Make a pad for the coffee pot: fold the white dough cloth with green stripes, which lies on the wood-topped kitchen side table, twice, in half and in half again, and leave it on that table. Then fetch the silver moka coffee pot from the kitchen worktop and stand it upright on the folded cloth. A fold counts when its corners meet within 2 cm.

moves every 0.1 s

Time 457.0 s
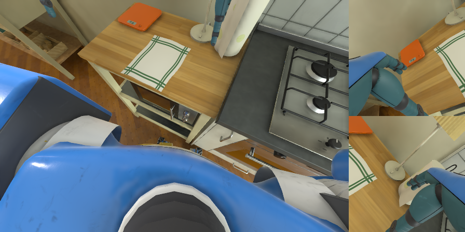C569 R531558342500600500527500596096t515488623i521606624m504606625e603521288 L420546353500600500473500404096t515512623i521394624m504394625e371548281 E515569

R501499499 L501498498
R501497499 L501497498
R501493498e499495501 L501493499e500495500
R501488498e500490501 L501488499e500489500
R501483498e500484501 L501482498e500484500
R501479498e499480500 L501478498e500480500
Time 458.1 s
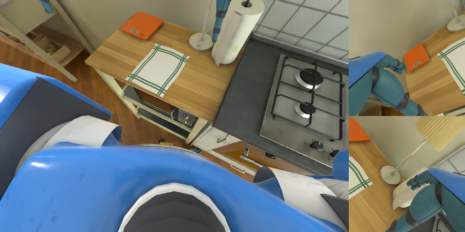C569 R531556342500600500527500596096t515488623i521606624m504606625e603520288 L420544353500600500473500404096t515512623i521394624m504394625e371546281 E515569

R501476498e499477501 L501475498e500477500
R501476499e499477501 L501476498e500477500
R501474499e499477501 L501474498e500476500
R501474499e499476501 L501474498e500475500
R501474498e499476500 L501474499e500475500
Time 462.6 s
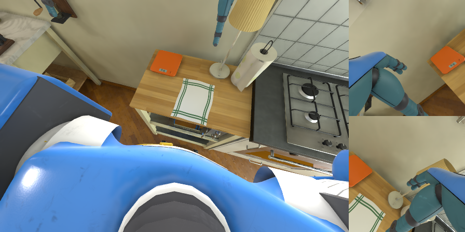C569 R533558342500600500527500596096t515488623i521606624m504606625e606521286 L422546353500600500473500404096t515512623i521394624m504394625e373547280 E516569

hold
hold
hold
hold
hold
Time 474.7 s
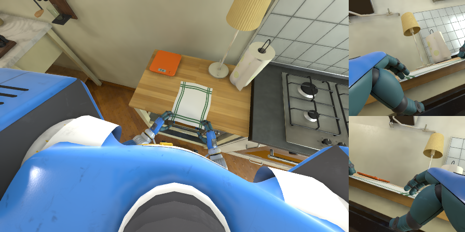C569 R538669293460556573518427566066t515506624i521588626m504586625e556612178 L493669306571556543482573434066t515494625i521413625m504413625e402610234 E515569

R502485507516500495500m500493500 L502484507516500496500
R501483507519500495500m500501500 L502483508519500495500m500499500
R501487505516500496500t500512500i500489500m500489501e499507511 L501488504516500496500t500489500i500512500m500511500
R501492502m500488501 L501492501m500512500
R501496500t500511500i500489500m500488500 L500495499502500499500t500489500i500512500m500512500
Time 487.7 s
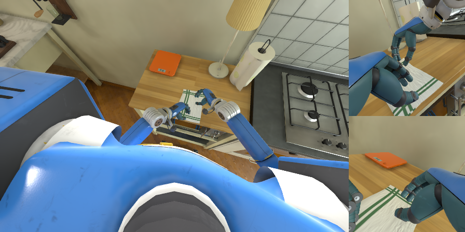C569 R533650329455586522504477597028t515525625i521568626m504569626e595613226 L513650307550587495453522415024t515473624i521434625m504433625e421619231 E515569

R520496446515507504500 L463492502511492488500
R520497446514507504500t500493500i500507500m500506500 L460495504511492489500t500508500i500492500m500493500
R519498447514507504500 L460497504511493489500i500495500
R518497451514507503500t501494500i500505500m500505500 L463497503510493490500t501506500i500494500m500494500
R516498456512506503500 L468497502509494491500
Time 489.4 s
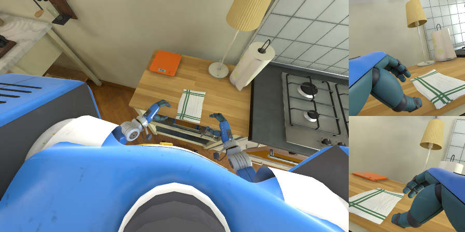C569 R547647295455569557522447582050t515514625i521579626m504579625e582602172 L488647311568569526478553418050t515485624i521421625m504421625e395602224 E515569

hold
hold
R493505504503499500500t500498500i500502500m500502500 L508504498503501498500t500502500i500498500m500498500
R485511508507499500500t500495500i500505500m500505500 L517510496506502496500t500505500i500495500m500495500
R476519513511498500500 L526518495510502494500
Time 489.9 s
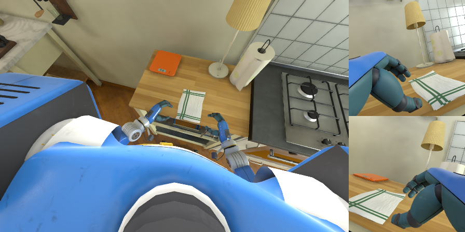C569 R544649297454566559522443580054t515513625i521581626m504581625e579605174 L492649311570566527478556420053t515487625i521419625m504419625e396603226 E515569

R472523515513498500500t500495500i500504500m500505500 L529523495512502493500t500505500i500495500m500495500
R473527514513498500500i500503500 L528528494511503494500
R479529510510498500500 L523530495509503495500
R486530505506498500500 L515530496506501497500
R492527502 L508527497t500501500
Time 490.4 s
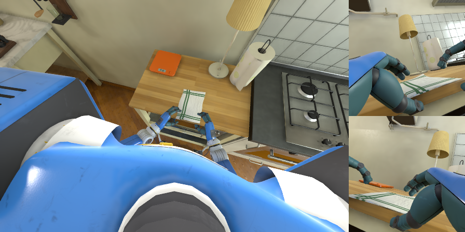C569 R533663302452554569519430568063t515508625i521586626m504586625e569615184 L504662308577554535482571432062t515492625i521414625m504414625e406613235 E515569

R497522500 L503522497
R499516497 L500516497
R498508490 L498509492
R496503483 L496503488
R495502481 L496501486
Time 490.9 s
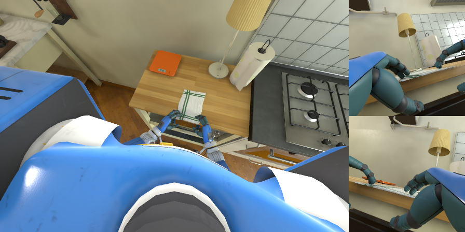C569 R531669300452553569519429568065t515508625i521586626m504590626e566616186 L504669306577553536482571432065t515492625i521414625m504410625e408614236 E515569

R496501482m500494500 L496501487m500505500
R497501488 L498500492m499506500
Rm500492500 Lm499507500
Rm500491499 L499501499m499508500
Rm500490499
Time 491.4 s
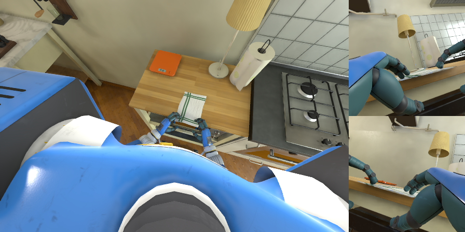C569 R530669296452553570519429568066t515508625i521586626m504590626e565614183 L503669303577553536482572433065t515492624i521414625m504411625e408613234 E515569

L499501499m500508500
R500500499m499490499 Lm500509499
R501495502505500498500m499489499 L500495502505500499500
R503488505512501496500 L502489505512500497500m500509499
R504485507517501495500e491506509 L503484507517500495500
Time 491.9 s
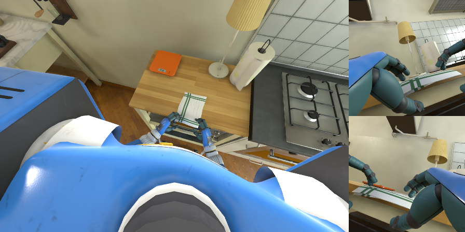C569 R531666297454547575517422560060t515508625i521586626m504579624e565615184 L504666304578547541484579441061t515492624i521414625m504419625e408614235 E515569

R504485507518500495500t500502500i500497500m500495500e492507512 L503484506518500495500t500497500i500504500m500505500
R502489504514500496500t500510500i500489500m500488501 L502489503513500496500t500489500i500512500m500512500
R501493501i500489500 L501494500506500498500t500489500i500512500
R500496499t500510500i500488500m500489501 L500496499t500489500i500512500m500511501
Rt500510500i500487500m500495500 Lt500489500i500512500m500511501
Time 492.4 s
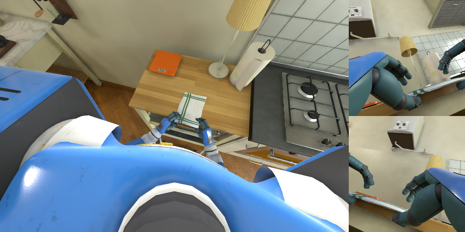C569 R532662298456537582513413547037t515518625i521573626m504566626e562617187 L504662305580537548488588453036t515481625i521428625m504433625e410616237 E515569

Rt500511500i500487500m500494500 Lt500490500i500512500m500504500
Rt500511500i500493500m500495500 Lt500489500i500508500m500505500
Ri500494500 Lt500495500i500506500
Rt500504499i500495499m500497499 Lt500495500i500505500m500505500
R500499500t500503500i500496500m500497500 Lt500495500i500505500m500506500
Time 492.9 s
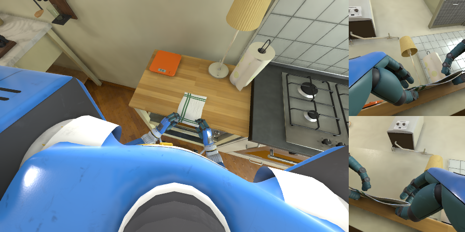C569 R531662298456537582513413547015t515530625i521560625m504560625e562617186 L504662305580537548488587453015t515470625i521440626m504440626e410616237 E515569

Rt500506500i500494500m500494500 Lt500494500i500506500m500506500
Rt500505500i500495500 Lt500494500i500506500m500506500
Rt500506500i500494500m500494500 Lt500494500i500506500m500506500
Rt500506500i500494500m500494500 Lt500494500i500506500m500506500
Rt500506500i500494500m500494500 Lt500494500i500506499m500506500
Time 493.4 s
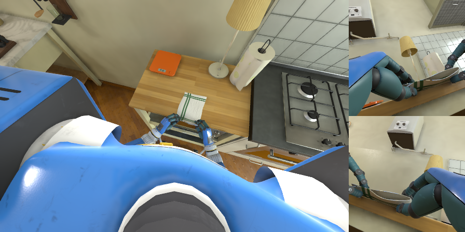C569 R531662298456537582513413547003t515535625i522554626m504552626e562617187 L504662305580537548488587453001t515464626i522447626m504448627e410616237 E515569

Rt500508499i500493498m500494499 Lt500491499i500507498m500506499
Rt500510499 Lt500493498i499505498m500503498
Rt500508498m501496498 Lt501487496i499508497m500505497
Rt501514496i499494498m501494497 Lt501482494i498512496m501508496
Rt501518494i498491497m501492497 Lt501481493i498513495m501508496
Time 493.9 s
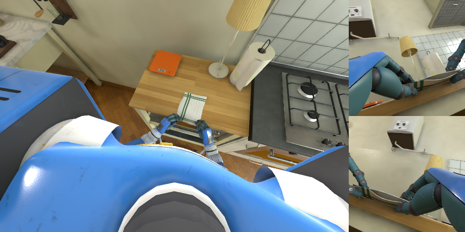C569 R531662299456537582513413547001t515535626i522549625m504551627e562617187 L504662305580537548488587453000t515463626i522448626m504449627e410616237 E515569

Rt501520493i498490496m501492496
Rt501521493
Ri499489495m501492496
hold
hold
R500498501t501521493 L500498501
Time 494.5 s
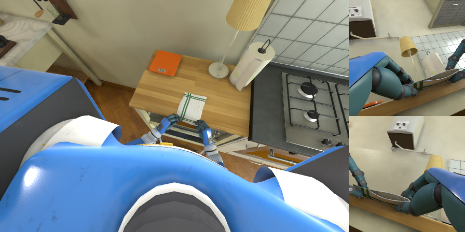C569 R531662299456537582513413547000t515536626i522550625m505551627e562617187 L504662305580537548488587453000t515463626i520448626m504449627e410616237 E515569

R501493502495500502500 L500493502495500502500
R501486503490500503500 L501486503490500503500
R502479505486500504500t501520494i498489496 L501479504486500504500
R502476506483499504500t501517495i498490497m500493497 L502475506483500505500
R503474507482500505500t500514496i498492497m500494497 L502474508482500506500
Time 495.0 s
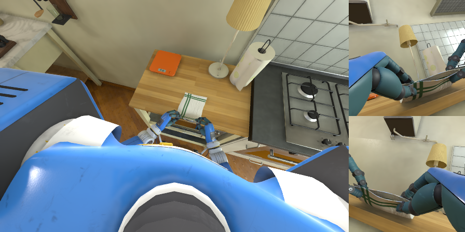C569 R532655300453551572517425564000t515536626i522550626m504550627e566613181 L505654307577551538482575436000t515463626i520448626m504449627e405612233 E515569

R504474509481500505500t500513496m500495497 L504474510482500506500
R504476511481500505500 L504476512482500506500
R505479514482500505500 L505479515482500505500
R506481517482500504500m500495498 L506481518482500505500
R507484520481500504500 L507484520482500506500
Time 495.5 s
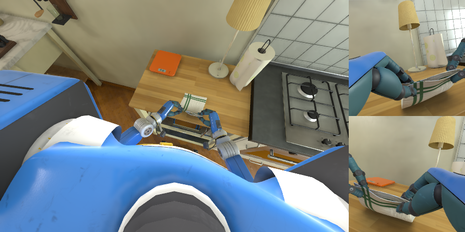C569 R534645307448567553522451584000t515535626i521549625m504550627e578611182 L507645314572567519476550417000t515463626i520448626m504449627e408612227 E515569

R508486522481500504500 L507487522481500506500
R508490522481500505500 L507490523481500506500
R508493523481500505500 L508493524482500506500e535519522
R508495524481500505500 L508496525482500506500
R509498525482500504500 L508499525481500506500
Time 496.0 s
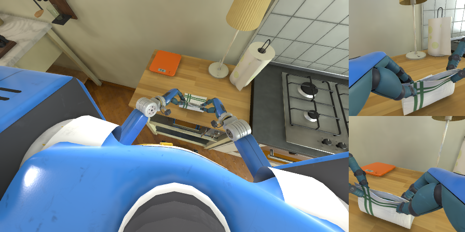C569 R538641317442576529525483595000t515535626i521549625m504550627e591613201 L511641325565576496473518406000t515463626i520448626m504449627e424620235 E515569

R508500524482500504500 L507501525481499506500e516510548
R508503524481500504500 L507503524482499506500e507506553
R507505523481500504500t501515496 L507505524482500506500e507503554
R507507523482500504500t501516495i499493497 L506507524482500506500
R507509522482500505500t501515496 L506509523482500506500
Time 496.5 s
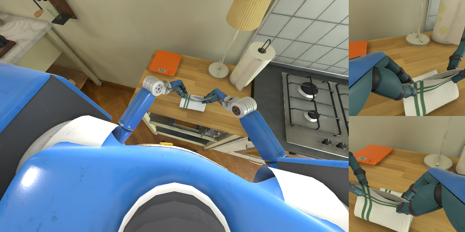C569 R541644328436577505526515595000t515535626i521549625m504550627e599611223 L514644336557577472473485405000t515463626i520448626m504449627e430623259 E515569

R507511520481500505500t501516495 L506511521482500506500
R507513519481500504500t501518495i499492497m501494497 L507513519482500506500
R506515517482500504500t502519494i499491497 L506515518482500505500
R505517515482500504500t502521493i499490496 L505517516482500505500e512489538
R503517511483500504500t502519494i499491496 L503517512484500505500e505487537
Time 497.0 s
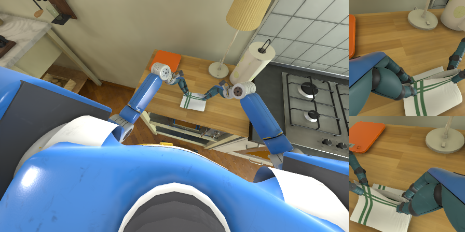C569 R544652336430569481523547585000t515535626i521550625m505550627e599608242 L517652344550569448476454415000t515463626i520448626m504449627e438620279 E515569

R502516508485500504500t501517495i499491497 L501517509486500505500e505488531
R501514505489500503500t501516495i500492497m500495497 L500514506489500504500
R501509503492500502500t501513496i500493497 L501510503492500503500
R500504500 L501504500495500502500
R500500499
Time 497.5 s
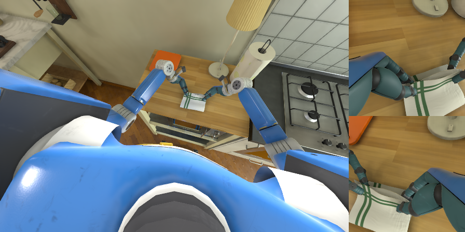C569 R545658337428562470520560577000t515536626i522551626m504550626e596607251 L518657346547563438479439423000t515463626i520448626m504449627e441616288 E515569

Rm500495498
L499499499
L499499499
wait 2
L499498499
R500498498
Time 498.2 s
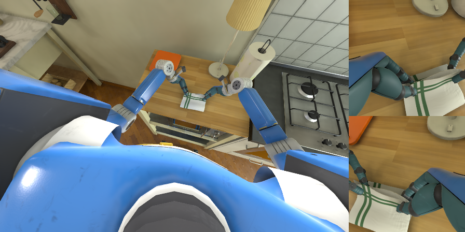C569 R545658338428563471521560577000t515536626i522551626m504550627e596607251 L518657346547563438479440423000t515463626i520448626m504449627e441616289 E515569

hold
hold
L499499499
hold
Rt501512497i499494498m500497498 Lt502483494i500510496m500506496
Rt500506498i499500500m500502499 Lt501491497i500503499m500500498
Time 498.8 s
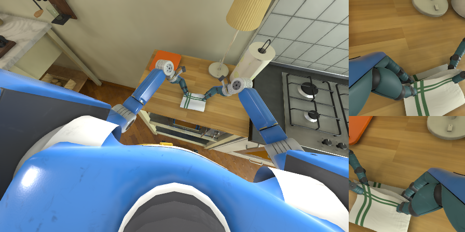C569 R545657337428563471521560577000t515536626i522551626m504550627e596607251 L518657346547563438479440423000t515463625i521448626m504449627e441616289 E515569

Rt500499498i499507500m500509499 Lt500501499i501492501m500493499
Rt500497499i500512501m500510500 Lt500504499i500489500m500491499
Rt500496499i500510499m500510499 Lt500505499i500488500m500491499
Ri500505500m500504500 Li500495499m500495500
Ri500500499 Li500500499
